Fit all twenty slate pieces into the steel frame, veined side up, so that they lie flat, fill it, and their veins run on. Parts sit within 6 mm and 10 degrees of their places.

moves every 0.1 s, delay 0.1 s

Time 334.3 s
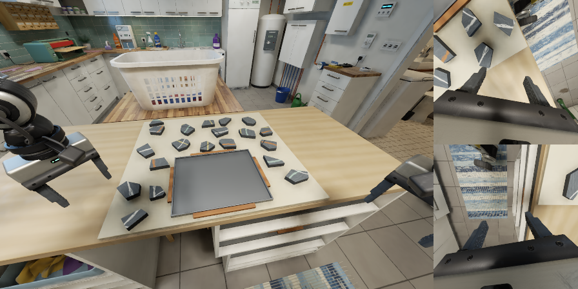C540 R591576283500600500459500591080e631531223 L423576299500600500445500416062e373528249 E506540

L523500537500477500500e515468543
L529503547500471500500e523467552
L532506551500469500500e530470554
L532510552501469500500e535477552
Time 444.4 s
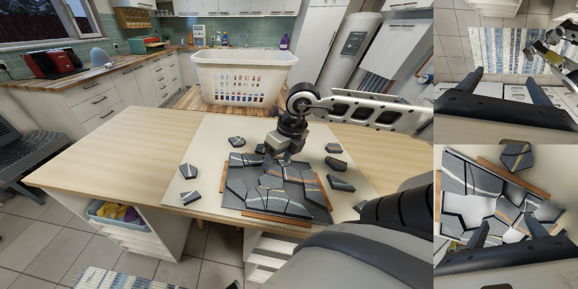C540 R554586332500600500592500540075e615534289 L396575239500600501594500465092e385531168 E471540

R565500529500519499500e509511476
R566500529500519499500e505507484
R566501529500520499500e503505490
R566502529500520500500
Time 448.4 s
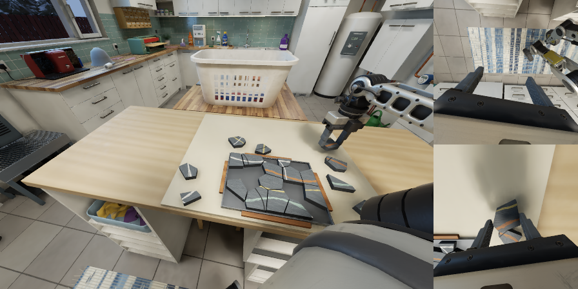C540 R603588355501600501597499522056e617537284 L396576239500600501594500465092e385531168 E471540

R446500484499451501500
R446500483499451501500
R446500483500451501500
R446500483500451501500
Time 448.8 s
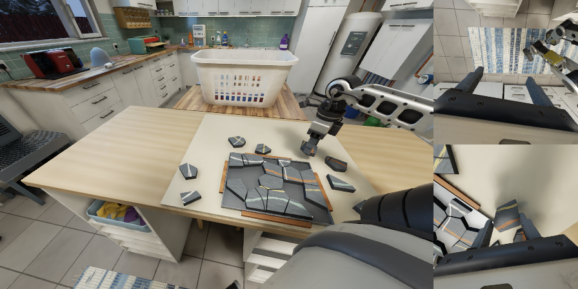C540 R580588348501600500558499581056e616536287 L396576239500600501594500465092e385531168 E471540

R446500483500451501500
R446500483499451500500
R447499483499452500500
R447499484500452501500
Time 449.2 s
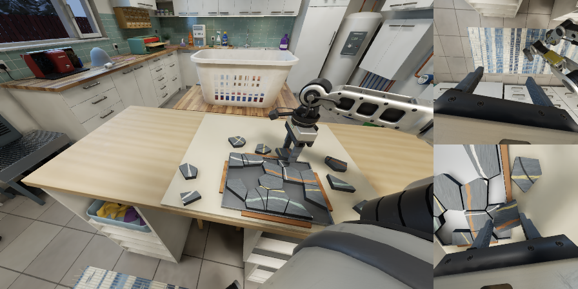C540 R560588341501600500498500600056e613533293 L396576239500600501594500465092e385531168 E471540

R447500484500451501500
R447501483500451500500e472487535
R448501483500453500500e468485535
R450501484500455500500e464484534
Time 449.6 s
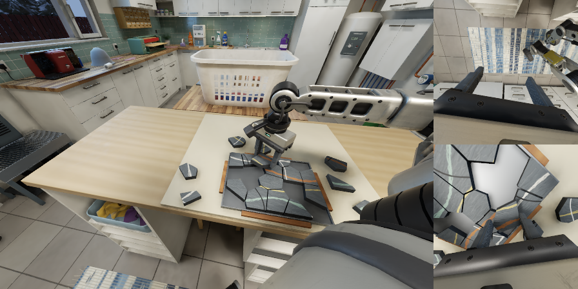C540 R535589333501600500426500568056e600527311 L396576239500600501594500465092e385531168 E471540

R458501487499462500500e468491528
R467501490499470501500e474493520
R480501494500482501500
R491500497500491500500
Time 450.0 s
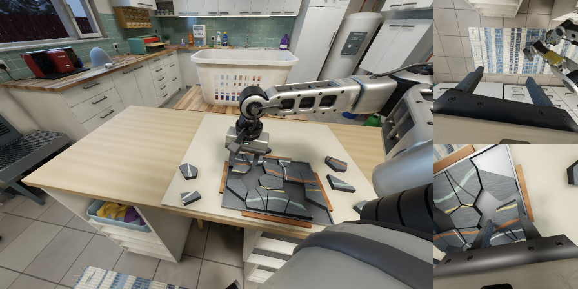C540 R518589328500600500402500522056e589523320 L396576239500600501594500465092e385531168 E471540

R497500499
hold
hold
hold
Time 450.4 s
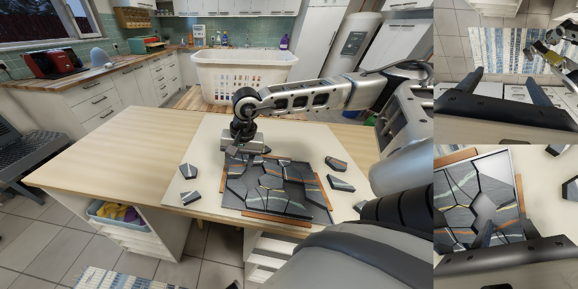C540 R517589327500600500402500518056e588523320 L396575239500600501594500465092e385531168 E471540

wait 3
R499501501501500501500
R499504501
R500509501
R500513500
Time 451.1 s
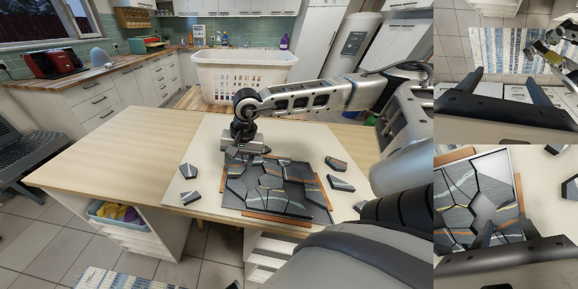C540 R517590328500600500402499518056e588524320 L396575239500600501594500465092e385531168 E471540

R500511500
R500506500
R500503500
R500502500500501500514
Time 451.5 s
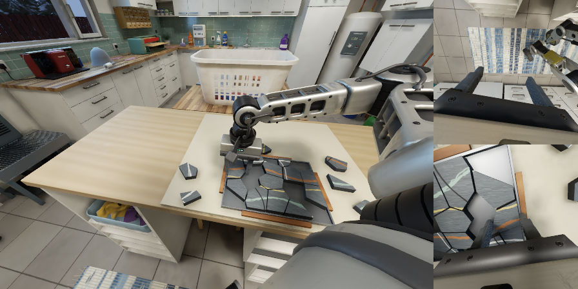C540 R517594328500600501402499518056e588525321 L396575239500600501594500465092e385531168 E471540

R500500500500501500507
hold
hold
hold
